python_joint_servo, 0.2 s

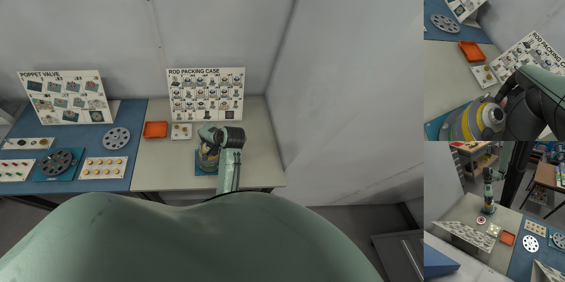R joints -28 2 124 22 -93 -30, 422 290 163, 2 2 -100, 41 91 3, 35, tips 19 21 141, 19 97 144, 8 53 89, -14 49 79. Torso joints 762. Base. Head 34 58. Camera 84 38 878, 44 30 -85, 56 -83 0
arm.servo_j([-0.493, 0.028, 2.162, 0.386, -1.621, -0.526])
arm.gripper.move(0.035)
arm.move_thumb(0.019, 0.021, 0.141)
arm.move_index(0.019, 0.097, 0.144)
arm.move_middle(0.008, 0.053, 0.089)
arm.move_ring(-0.014, 0.049, 0.079)
torso.move(0.762)
base.move(0.000, 0.000, 0.000)
head.move(0.598, 1.010)

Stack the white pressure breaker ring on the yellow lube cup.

arm.servo_j([-0.487, 0.019, 2.139, 0.390, -1.600, -0.539])
arm.gripper.move(0.043)
arm.move_thumb(0.014, 0.014, 0.140)
arm.move_index(0.019, 0.100, 0.144)
torso.move(0.761)
head.move(0.596, 1.010)
